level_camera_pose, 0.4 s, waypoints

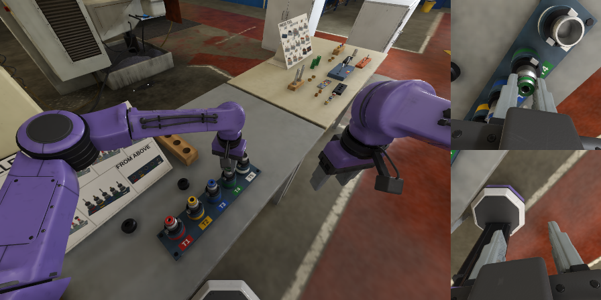R 247 370 227, 0 100 1, 98 0 19, 59. L 11 497 363, 0 100 0, 95 0 -31, 23. Base. Head 0 49. Camera 1473, 0 75 66, 100 0 0
R562592307500600501598500519059 L503624341500600500595500469023 B500500500 E500500

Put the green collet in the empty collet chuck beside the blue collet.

R562592307500600500598500521059 L503624341500600500595500469045
